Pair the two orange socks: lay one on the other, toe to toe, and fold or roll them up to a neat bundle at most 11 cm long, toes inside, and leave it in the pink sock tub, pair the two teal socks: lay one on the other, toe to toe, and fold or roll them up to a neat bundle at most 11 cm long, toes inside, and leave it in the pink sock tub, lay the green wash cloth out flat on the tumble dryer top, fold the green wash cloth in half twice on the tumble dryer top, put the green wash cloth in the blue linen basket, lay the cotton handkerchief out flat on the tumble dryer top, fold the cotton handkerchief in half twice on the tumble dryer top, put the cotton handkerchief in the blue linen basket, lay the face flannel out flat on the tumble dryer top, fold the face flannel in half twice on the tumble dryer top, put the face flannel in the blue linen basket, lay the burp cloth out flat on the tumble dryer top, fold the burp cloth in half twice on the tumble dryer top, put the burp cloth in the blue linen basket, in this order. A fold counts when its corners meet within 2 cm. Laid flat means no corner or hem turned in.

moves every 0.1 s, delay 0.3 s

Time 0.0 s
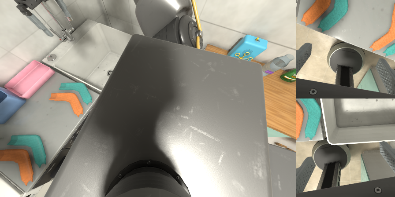C569 R412568354500600500531500595110e472496367 L355568245500600500531500595110e397499200 E428570

hold
E508498
E529493
E559485
E592476
E620469
E641464
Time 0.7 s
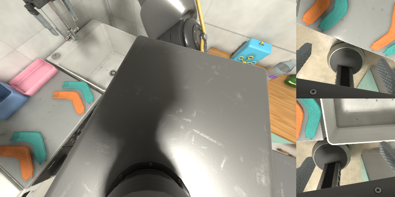C568 R419569359500600500537500593110e480496368 L356569254500600500537500593110e395499206 E432569

E652461
E654460
E644462
E624468
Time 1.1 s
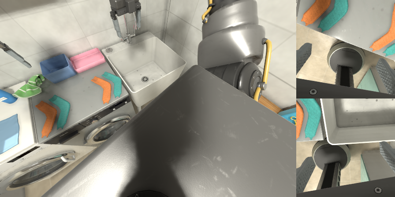C561 R490571381500600500578500563110e547498359 L383571321500600500578500563110e394501260 E461561

E596475
E562484
hold
hold
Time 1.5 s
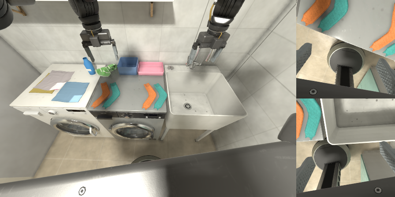C552 R576573359500600500600500507110e610501309 L453573370500600500600500507110e428504313 E496552

hold
hold
hold
hold
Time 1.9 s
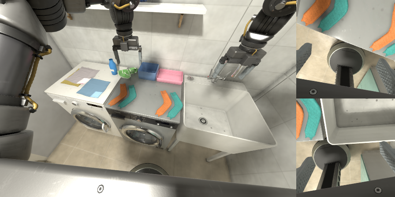C550 R595574345500600500600500492110e621501290 L475574375500600500600500492110e441504323 E505550

hold
B500500503
B501500511
B502500522
R498500501 L498500501 B502500532
L497501501 B503500542
R497499501 L497500500 B504500550
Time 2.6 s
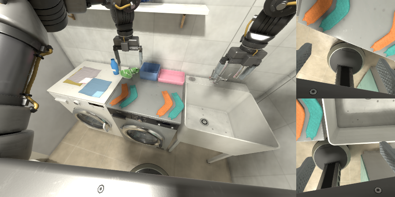C549 R595574345500600500600500491110e621501289 L476574376500600500600500491110e442504324 E505550

B504500558
L498500500 B505500564
R499500500 B505500571
B506500576
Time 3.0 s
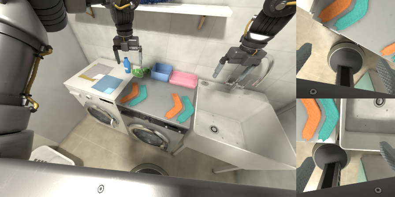C549 R595574345500600500600500491110e622501287 L475574375500600500600500491110e444504325 E505550

B506500578
B506500581
L499500499 B506501581
B506501582
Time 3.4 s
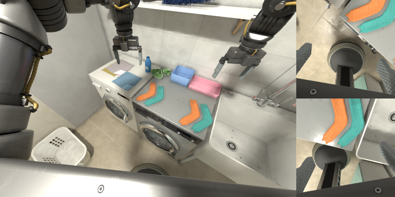C549 R595574346500600500600500491110e622501286 L475574375500600500600500491110e444504325 E505550

R499499499 B506501578
B505501574
B505500570
B505500564
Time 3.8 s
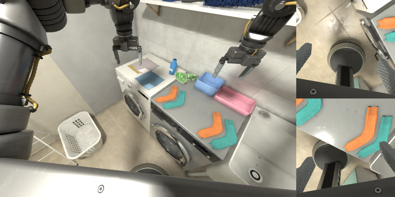C550 R595574346500600500600500491110e622501286 L475574375500600500600500491110e444504325 E505550

L501499499 B505500557
R501500499 B504500550
R501500499 B503500540
L501499499 B502500531
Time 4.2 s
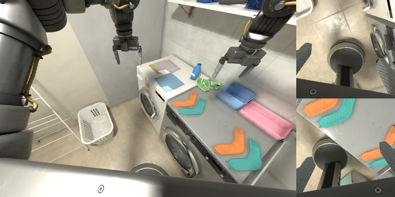C549 R595574346500600500600500491110e622501287 L475574375500600500600500491110e443504325 E505550

R502499498 L502499499 B501500521
L502499499 B501500511
R502500498 L503500499 B505500503
B515500500
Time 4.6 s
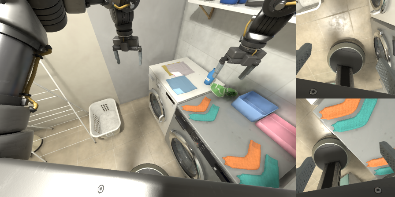C550 R595574345500600500600500491110e621501289 L475574375500600500600500491110e442504324 E505550

L501501502 B528500499
B541500499
B550500500
B555500500
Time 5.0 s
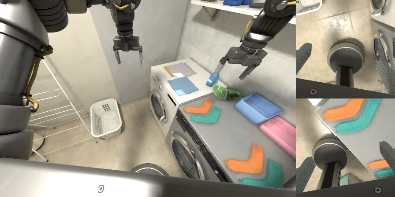C549 R595573346500600501600500491110e621502290 L476573376500600501600500491110e442505324 E505550

B555500500
B552500500
B544500500
B533500500
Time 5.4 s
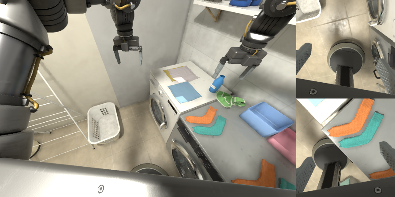C550 R595574345500600500600500491110e621501286 L476574375500600500600500491110e441504320 E505550

B518500500
B506500498
B501500491
B501500481
